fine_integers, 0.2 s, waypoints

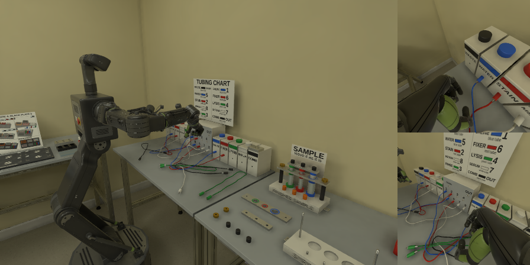R 424 -376 1068, -11 43 -90, 97 26 0, 17, tips 17 24 106, 17 69 108, 6 43 74, -10 40 66, -21 39 60. L 559 182 948, 32 -44 -84, -28 -89 37, 17, tips 17 -25 106, 17 -69 108, 6 -44 74, -10 -40 66, -21 -39 59. Base. Camera -274 -1339 1445, 60 75 -28, 78 -62 -1
42350,-37629,106839,-16736,-21863,-3953,1710,1686,2428,10646,1693,6937,10766,640,4339,7424,-979,4003,6581,-2142,3874,5985,55892,18156,94831,26446,-2865,5337,1687,1708,-2468,10636,1695,-6946,10751,597,-4365,7414,-973,-3992,6572,-2102,-3945,5905,0,0,0

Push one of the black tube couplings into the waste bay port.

42364,-37623,106811,-16732,-21855,-3951,1709,1656,2370,10654,1668,6928,10766,641,4329,7367,-986,4028,6555,-2158,3873,5956,52954,16424,95474,25999,-5926,4810,1708,1719,-2426,10638,1652,-6972,10752,597,-4371,7431,-982,-4063,6498,-2154,-3946,5837,-1,0,-5
